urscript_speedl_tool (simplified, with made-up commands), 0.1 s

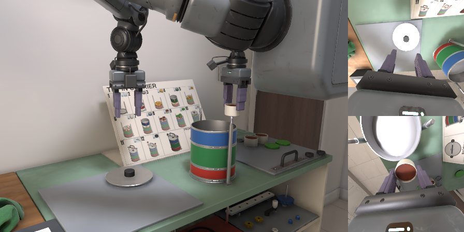R 201 194 1002, 0 100 0, -48 0 88, 54. L -134 197 887, 0 100 0, 92 0 38, 50. Base. Camera 414, 0 23 97, 100 -1 0

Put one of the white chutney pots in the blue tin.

right: speedl(in_tool([0.146, -0.050, -0.008, 0.00, 0.00, 0.00]), a=5)
right: rq_move(123)
left: speedl(in_tool([0.000, 0.000, 0.000, 0.00, 0.00, 0.00]), a=5)
left: rq_move(119)
set_base([0.000, 0.000, 0.00])
